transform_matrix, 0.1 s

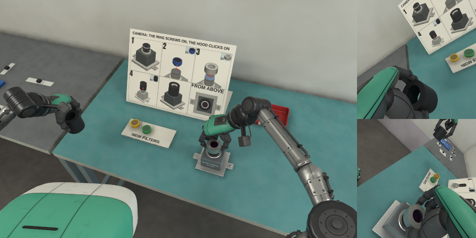R 529 -284 898, -1 0 -100, 24 97 0, 27, tips 14 18 124, 15 75 125, 7 45 62, -10 42 56, -22 42 51. L 595 179 972, 0 0 -100, -99 17 0, 49, tips 16 -13 124, 24 -78 125, 7 -76 125, -10 -43 56, -22 -42 51. Camera 30 -219 1636, 64 5 -77, 1 -100 -6
right matrix: -0.971 0.238 -0.005 0.529 0.238 0.971 -0.001 -0.284 0.005 -0.002 -1.000 0.898; gripper: 0.027; thumb: 0.014 0.018 0.124; index: 0.015 0.075 0.125; middle: 0.007 0.045 0.062; ring: -0.010 0.042 0.056; little: -0.022 0.042 0.051
left matrix: -0.172 -0.985 -0.002 0.595 -0.985 0.172 -0.002 0.179 0.003 0.001 -1.000 0.972; gripper: 0.049; thumb: 0.016 -0.013 0.124; index: 0.024 -0.078 0.125; middle: 0.007 -0.076 0.125; ring: -0.010 -0.043 0.056; little: -0.022 -0.042 0.051

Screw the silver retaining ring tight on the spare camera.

right matrix: -0.905 0.426 0.002 0.528 0.426 0.905 -0.002 -0.284 -0.003 -0.001 -1.000 0.898; gripper: 0.012; thumb: 0.016 0.032 0.121; index: 0.017 0.058 0.122; little: -0.021 0.042 0.050
left matrix: -0.172 -0.985 -0.001 0.594 -0.985 0.172 -0.001 0.179 0.002 0.001 -1.000 0.972; gripper: 0.034; thumb: 0.020 -0.055 0.111; index: 0.021 -0.055 0.120; middle: 0.006 -0.057 0.119
